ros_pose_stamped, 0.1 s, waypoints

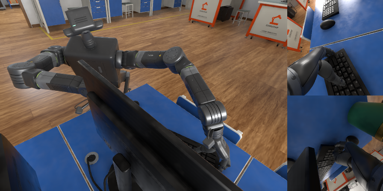R 492 268 74, 37 82 -43, -68 -7 -73, 0, tips 33 78 94, 31 112 120, 5 40 64, -10 38 59, -22 37 54. L 637 602 40, -1 -26 -96, -39 -89 25, 96, tips 15 12 123, 21 -104 124, 4 -106 125, -12 -106 122, -28 -105 102. Camera 939 358 603, -76 -3 -64, -7 100 4
right_pose: {position: {x: 0.4919, y: 0.2679, z: 0.0741}, orientation: {x: -0.731, y: 0.424, z: 0.052, w: 0.532}}
right_gripper: {position: 0.0000}
right_thumb: {thumb_x: 0.0327, thumb_y: 0.0782, thumb_z: 0.0941}
right_index: {index_x: 0.0308, index_y: 0.1125, index_z: 0.1199}
right_middle: {middle_x: 0.0055, middle_y: 0.0401, middle_z: 0.0637}
right_ring: {ring_x: -0.0096, ring_y: 0.0379, ring_z: 0.0589}
right_little: {little_x: -0.0215, little_y: 0.0373, little_z: 0.0544}
left_pose: {position: {x: 0.6365, y: 0.6025, z: 0.0397}, orientation: {x: 0.971, y: -0.196, z: 0.020, w: 0.132}}
left_gripper: {position: 0.0960}
left_thumb: {thumb_x: 0.0153, thumb_y: 0.0123, thumb_z: 0.1227}
left_index: {index_x: 0.0209, index_y: -0.1044, index_z: 0.1245}
left_middle: {middle_x: 0.0040, middle_y: -0.1058, middle_z: 0.1253}
left_ring: {ring_x: -0.0123, ring_y: -0.1058, ring_z: 0.1217}
left_little: {little_x: -0.0278, little_y: -0.1045, little_z: 0.1021}

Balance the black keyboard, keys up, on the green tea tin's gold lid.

right_pose: {position: {x: 0.4963, y: 0.2752, z: 0.1108}, orientation: {x: -0.718, y: 0.424, z: 0.049, w: 0.549}}
right_thumb: {thumb_x: 0.0335, thumb_y: 0.0783, thumb_z: 0.0948}
right_index: {index_x: 0.0256, index_y: 0.0923, index_z: 0.1253}
right_middle: {middle_x: 0.0055, middle_y: 0.0404, middle_z: 0.0640}
right_ring: {ring_x: -0.0097, ring_y: 0.0380, ring_z: 0.0589}
right_little: {little_x: -0.0219, little_y: 0.0367, little_z: 0.0559}
left_pose: {position: {x: 0.6354, y: 0.5958, z: 0.0706}, orientation: {x: 0.971, y: -0.196, z: 0.018, w: 0.138}}
left_gripper: {position: 0.0880}
left_thumb: {thumb_x: 0.0153, thumb_y: 0.0124, thumb_z: 0.1226}
left_index: {index_x: 0.0200, index_y: -0.0916, index_z: 0.1275}
left_middle: {middle_x: 0.0032, middle_y: -0.0975, middle_z: 0.1270}
left_ring: {ring_x: -0.0123, ring_y: -0.1009, ring_z: 0.1226}
left_little: {little_x: -0.0280, little_y: -0.1048, little_z: 0.1020}
